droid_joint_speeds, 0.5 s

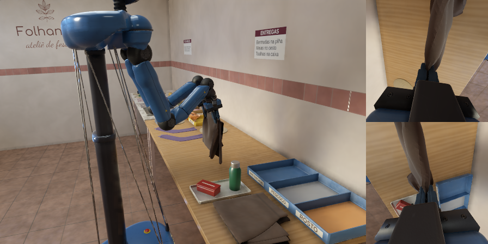R joints -19 14 112 -5 -112 -73, 519 -86 301, 26 0 -96, 96 -1 26, 9. L joints -20 15 111 -5 -111 -74, 524 75 299, 26 -1 -97, -97 2 -26, 9. Torso joints 836. Base. Camera -85 -1437 720, 27 92 -28, 96 -29 -4

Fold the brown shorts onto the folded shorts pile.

[-0.10, -0.16, 0.43, -0.16, 0.02, 0.00, 0.94, -0.11, -0.15, 0.44, -0.16, 0.01, 0.01, 0.95, 0.000, 0.000, 0.000, 0.000]
